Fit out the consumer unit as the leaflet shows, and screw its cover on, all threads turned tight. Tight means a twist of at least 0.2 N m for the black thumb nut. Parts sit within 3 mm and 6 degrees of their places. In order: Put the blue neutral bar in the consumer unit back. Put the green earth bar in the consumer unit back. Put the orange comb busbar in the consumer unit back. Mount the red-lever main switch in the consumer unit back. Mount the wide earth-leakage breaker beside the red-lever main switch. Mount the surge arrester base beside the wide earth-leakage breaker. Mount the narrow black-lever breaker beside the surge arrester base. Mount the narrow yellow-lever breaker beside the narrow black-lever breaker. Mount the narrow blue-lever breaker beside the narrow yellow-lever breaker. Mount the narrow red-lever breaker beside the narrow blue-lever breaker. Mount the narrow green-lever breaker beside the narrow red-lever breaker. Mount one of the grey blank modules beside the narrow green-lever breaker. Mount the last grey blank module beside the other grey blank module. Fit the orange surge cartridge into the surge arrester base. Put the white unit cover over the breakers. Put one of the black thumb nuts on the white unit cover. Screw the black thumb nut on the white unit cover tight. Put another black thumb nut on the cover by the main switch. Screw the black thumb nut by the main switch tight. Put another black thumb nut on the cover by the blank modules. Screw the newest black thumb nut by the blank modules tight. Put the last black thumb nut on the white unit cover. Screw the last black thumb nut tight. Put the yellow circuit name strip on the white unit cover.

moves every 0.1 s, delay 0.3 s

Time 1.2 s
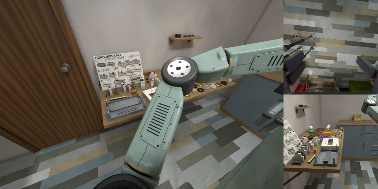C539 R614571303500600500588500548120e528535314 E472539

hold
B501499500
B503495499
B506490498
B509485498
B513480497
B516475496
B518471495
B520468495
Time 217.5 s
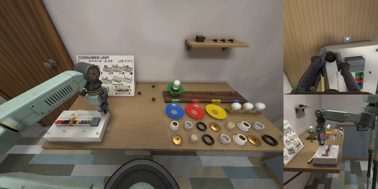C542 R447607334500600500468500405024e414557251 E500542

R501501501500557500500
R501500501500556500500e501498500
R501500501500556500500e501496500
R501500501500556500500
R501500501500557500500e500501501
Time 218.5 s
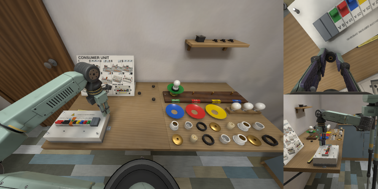C542 R447608334499600501439499579024e413562252 E500542

R501500500500557500500e500499501
R501500500500556500500
R501500500500557500500e500501501
R501500500500557500500e501496500
R501500500500556500500
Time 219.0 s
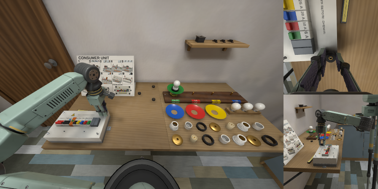C542 R447608335500600501526499597024e413562252 E500542

R501500500500556500500e500504502
R500500500500556500500e501497500
R500500500500557500500
R500499500500552500500
R501499500500533500500
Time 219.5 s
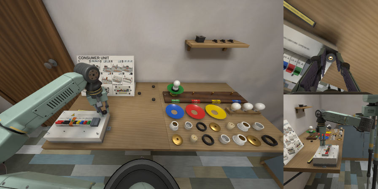C542 R447608334501600501599499517024e413562251 E500542

R501499500500513500500
hold
R500499500500500500500
hold
R500499500500500500514
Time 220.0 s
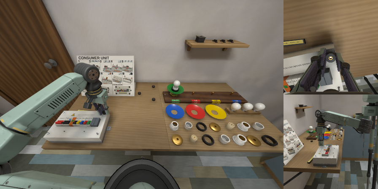C542 R447608334501600500597499477024e412565253 E500542

R500499500500500500510
hold
hold
R500501500500496500500
R500500500500477500500e502490498
R500500500500456500500
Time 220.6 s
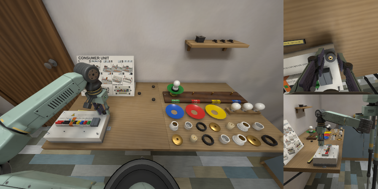C542 R447608334501600500597499477034e412565253 E500542

R500500500500446500500
R500500500500444500500
R500500500500445500500
R500500500500443500500e506479496
R500500500500443500500
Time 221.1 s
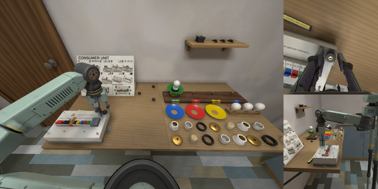C542 R447608334500600500588500547034e413558251 E500542

R500500500500443500500
R500499500500443500500e502494499
R500499500500445499500
R500500500501444500500e498505500
R500500500500444500500
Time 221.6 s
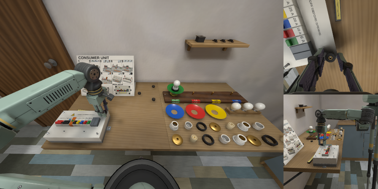C542 R447607335500600500494500600034e416549250 E500542

R501501500500443500500e499502501
R500500500500444500500e500501500
R500500500500443500500e501499500
R499500500500443500500e500501500
R499500500500444500500
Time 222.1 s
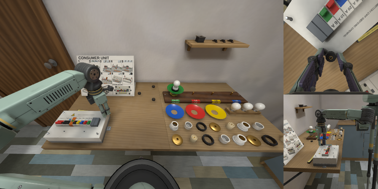C542 R447608334500600500411499546034e416549250 E500542

R500500500500444500500e499501500
R500500499500443500500e500500500
R501501500500443500500e499502501
R500500500500444500500e500500501
R500500500500444500500e499503501
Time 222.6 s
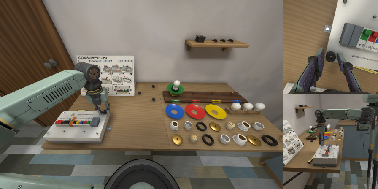C542 R447608334500600500410500457034e416549249 E500542

R500500500500444500500e500502500
R500500500500444500500e501498500
R500500500500444500500e500501500
R500500500500443500500
R500500500500445500500e505487498
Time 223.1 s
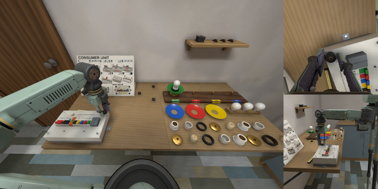C542 R447608334500600500501500400034e416549249 E500542

R500499500500447500500
R500500500500467500500
R500500500500487500500
hold
R500500500500500500466
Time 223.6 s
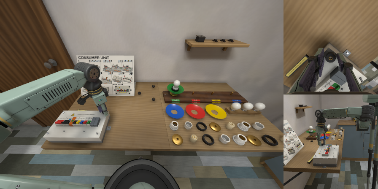C542 R447608334500600500572500430034e418543249 E500542

hold
R500500500
hold
hold
hold
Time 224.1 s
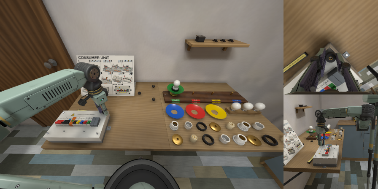C542 R447608334500600500573500432024e419543249 E500542

R500500500500504500500
R500500500500523500500
R500500500500544500500
R500499500500554500500
R500499500500556500500e492523504
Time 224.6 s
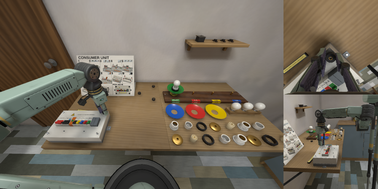C542 R447608334500600500556500417024e418544249 E500542

R500499500500557500500
R500499500500556499500
R500499500500557500500
R501499500500557500500
R501499500500557500500
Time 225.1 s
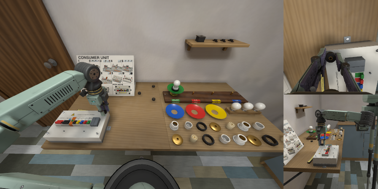C542 R447608334500600500468500405024e414555251 E500542

R501499500500557500500e499504501
R501499500500556500500e500500500
R501499500500557500500e500501501
R501499500500556500500e501497500
R501499501500558500500
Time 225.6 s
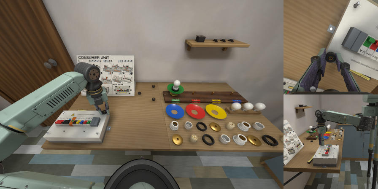C542 R447608334499600500401499488024e413560252 E500542

R501499500500556500500e499504502
R501499500500557500500e501496500
R501499500500557500500
R501499501500553500500e500501502
R501498501500533500500
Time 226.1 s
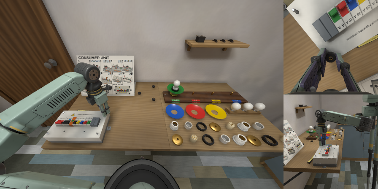C542 R447608334499600501432499573024e413561251 E500542

R501498500500513500500
hold
hold
R501498500500520500500
R501498500500540500500e502494499
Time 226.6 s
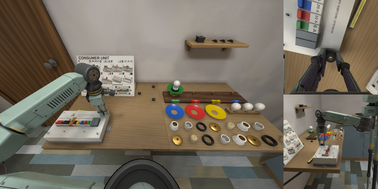C542 R447608334500600501476499597024e413562252 E500542

R501498500500548500500e502493499
R501499500500550500500
R501499500500549500500e500501501
R501499500500545500500e501493500
R501499500500529500500
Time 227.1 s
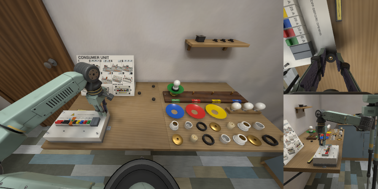C542 R447608334500600501539499592024e413562252 E500542

hold
hold
hold
R500499500499518500500
R500499500499536500500e500505503
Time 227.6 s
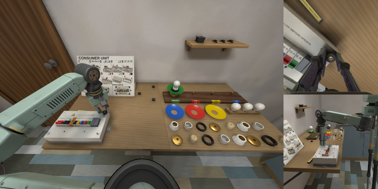C542 R447609334500600501575499567024e413561251 E500542

R500499500500543500500e502495500
R500499500500543500500
R500499500500544500500e499504502
R500499500500541500500
R500499500500525500500
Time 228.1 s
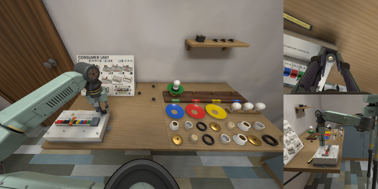C542 R447608334501600500600499508024e413561252 E500542

R500499500500509500500
hold
hold
hold
hold
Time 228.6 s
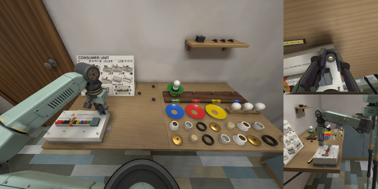C542 R447608334501600500597499477024e412564252 E500542

R500498500
hold
hold
R500498500500500500515
R500498500500500500510
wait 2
R500500500500488500500
R500500500500466500500
R500500500500450500500
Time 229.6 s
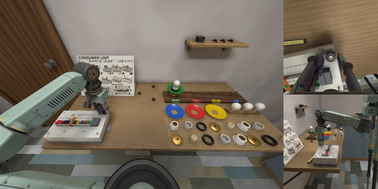C542 R447607334501600500598500479034e412564253 E500542

R500500500500444500500
R500500500500443500500e505480494
R500500499500445500500
R499500500500444500500
R499500500500443500500
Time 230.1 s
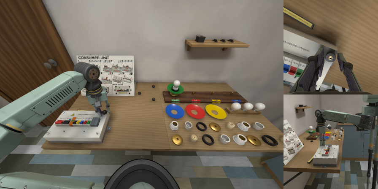C542 R447607334500600500576500565034e414556251 E500542

R499500500500443500500e504487497
R500499500501444500500e501496498
R500500500501445500500
R501500500500444500500e499501500
R501499500500443500500e499501501
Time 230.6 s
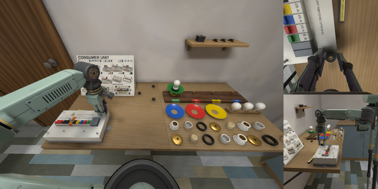C542 R446607335500600501484499599034e416549249 E500542

R500500501500444500500e498506501
R499500499500444500500
R500500500500443500500e499502500
R500499500500443500500e499500500
R501500500500443500500e499500501
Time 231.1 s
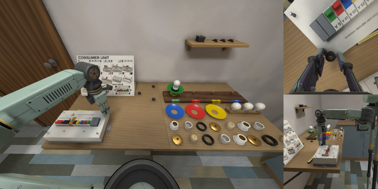C542 R447607334500600500412500547034e417548249 E500542

R500500500500444500500e500499500
R500500500500445500500e499502500
R500500500500443500500e499504500
R500500500500443500500e501497499
R500500500500444500500e500501500
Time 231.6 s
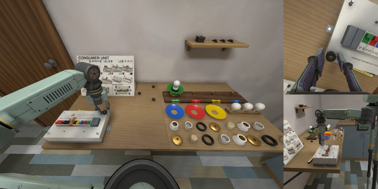C542 R447607334500600500420499439034e416549250 E500542

R500500500500443500500e501497499
R500501500500445500500e499502500
R499500499500444500500e500499499
R500500499500444500500
R500500500500443500500e506484498
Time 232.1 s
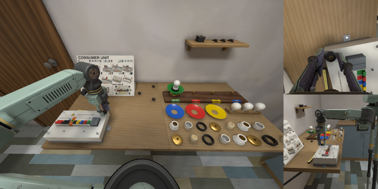C542 R447608334500600500510500401034e416549249 E500542

R501500500500456500500e503493499
R500500500500477500500
hold
hold
R500500500500501500466
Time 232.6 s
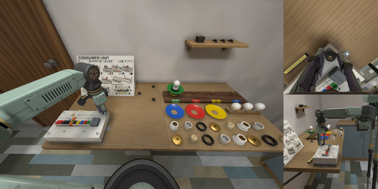C542 R447607334500600500573500431034e418545249 E500542

hold
hold
hold
hold
hold
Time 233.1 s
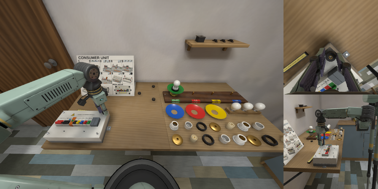C542 R447607334500600500573500431025e418545249 E500542

R500500500500510500500
R500500501500529500500
R500500501500544500500
R500500501500549500500e493521504
R500500501500550500500
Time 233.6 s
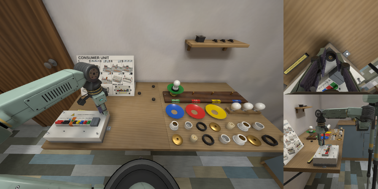C542 R447607334500600500559500419024e417547249 E500542

R500500500500549499500
R500499500500550499500
R501499500500549500500
R501500501500549500500
R501500501500549500500e498509503
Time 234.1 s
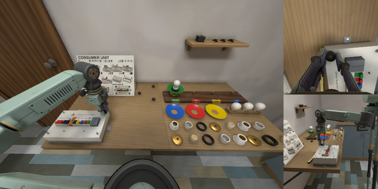C542 R447607334500600499465499406024e414556251 E500542

R501500500500539500500e501496499
R500500500500521500500
hold
hold
hold
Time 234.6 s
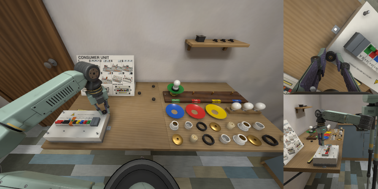C542 R447607334499600500417499444024e413558251 E500542

hold
hold
R501501500
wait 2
R501501500500515500500
R501501500500530500500
R501501500500537500500
R501501500500538499500e499501500
R501501500500539499500e501494498
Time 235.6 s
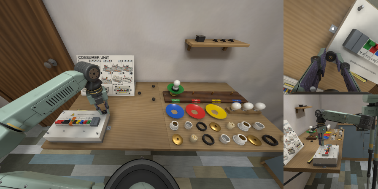C542 R447607334499600500407499462024e413560252 E500542

R501501500500537500500
R501501500500524500500
hold
hold
hold
